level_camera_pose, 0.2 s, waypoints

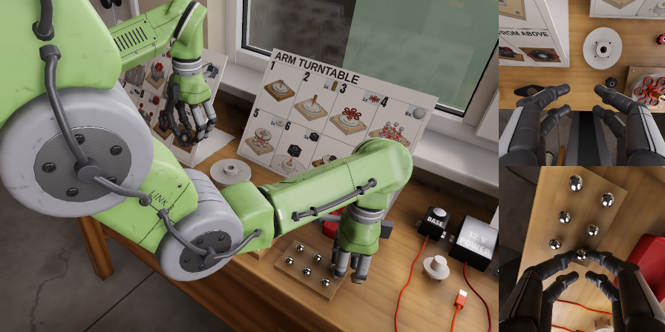R 212 581 435, 0 100 0, 20 0 98, 16, tips 18 -16 146, 18 16 147, -18 13 146, -18 -13 146. L -114 463 711, 0 100 0, 81 0 -59, 35, tips 19 26 147, 18 -26 147, -18 -26 147, -18 25 147. Base. Camera 1389, 3 62 79, 100 -4 0
R553645359500600500520500598016t500500500i500500500m500500500r500500500 L472616428500600500581500441035t500500500i500500500m500500500r500500500 B500500500

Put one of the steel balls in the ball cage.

R553644359500600500520500598001t500502499i500497499
